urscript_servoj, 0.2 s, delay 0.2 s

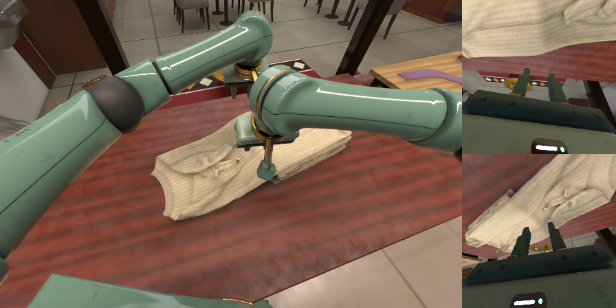R joints 90 19 -85 116 97 -112 116, 451 -8 205, 40 10 -91, -25 97 0, 36. L joints 86 5 -70 62 84 -111 102, 649 49 206, 39 10 -91, -26 97 0, 36. Torso joints 327. Base. Head 8 52. Camera 144 11 556, 61 8 -79, 14 -99 0
servoj([1.5654, 0.3383, -1.4750, 2.0166, 1.6995, -1.9520, 2.0214]) # right
rq_move(172) # right
servoj([1.4935, 0.0795, -1.2192, 1.0790, 1.4691, -1.9385, 1.7777]) # left
rq_move(171) # left
set_torso([0.327])
set_base([0.000, 0.000, 0.0000])
set_head([0.1386, 0.9068])

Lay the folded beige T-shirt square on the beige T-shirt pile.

servoj([1.5649, 0.3388, -1.4748, 2.0162, 1.6992, -1.9517, 2.0204]) # right
servoj([1.4936, 0.0785, -1.2192, 1.0770, 1.4686, -1.9376, 1.7764]) # left
set_base([-0.040, 0.086, -0.0259])
set_head([0.1363, 0.9067])
